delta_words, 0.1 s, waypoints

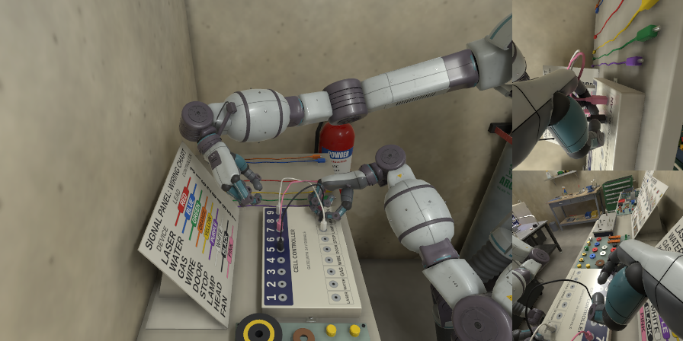R -8 554 705, 69 72 -2, -7 4 -100, 8, tips 24 38 133, 26 79 135, 9 54 93. L 169 703 781, -46 64 -61, 85 13 -52, 0, tips 21 -44 132, 27 -73 136, 9 -55 82. Base. Camera 761, -2 56 83, 100 3 0

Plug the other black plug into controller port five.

R up 1 open 1t500500500i500500500m500500500 L left 1 down 1 near 1 tipnear 1 tipright 1 open 3t502505500i499495499m500501505 B500500500
